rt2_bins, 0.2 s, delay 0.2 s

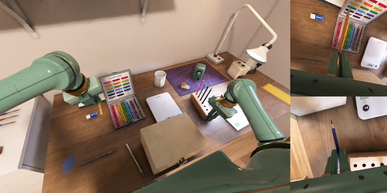R 292 -454 86, 0 24 -97, 100 0 0, 6. L 475 40 254, 24 -18 -95, 4 -98 20, 6. Base. Head -22 50. Camera 135 -29 627, 59 -24 -77, -38 -93 0

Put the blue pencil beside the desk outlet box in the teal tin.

0 128 128 128 128 128 128 254 135 120 103 128 128 128 254 128 128 128 128 128
